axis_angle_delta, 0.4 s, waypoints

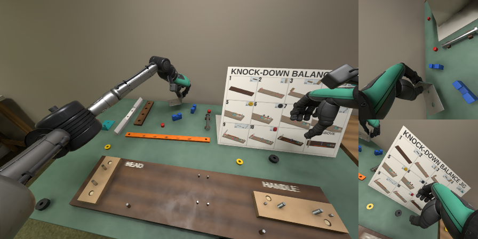R 453 -267 184, 0 0 -100, 100 -1 0, 52, tips 15 13 124, 21 80 125, 4 80 125, -12 81 122, -28 83 110. L 717 116 86, 29 19 -94, -54 84 1, 0, tips 15 -40 124, 23 -52 125, 6 -53 124, -10 -41 58, -21 -40 53. Base. Head 10 34. Camera 149 15 438, 73 14 -67, 17 -98 -2

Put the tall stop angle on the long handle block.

right position: -0.1 0.0 0.1; rotation: -0.10 -0.02 0.99 0.9; gripper: 5.2; thumb: 0.0 0.0 0.0; index: 0.0 0.0 0.0; middle: 0.0 0.0 0.0; ring: 0.0 0.0 0.0; little: 0.0 0.0 0.0
left position: -0.2 0.0 1.4; rotation: -1.00 -0.08 0.05 0.5; gripper: 0.1; thumb: 0.3 -2.1 -0.9; index: -0.3 1.1 -0.4; middle: -0.1 0.9 -0.4; ring: -0.1 -0.2 -0.2; little: 0.0 0.0 -0.1
base: 0.1 0.0 0.0
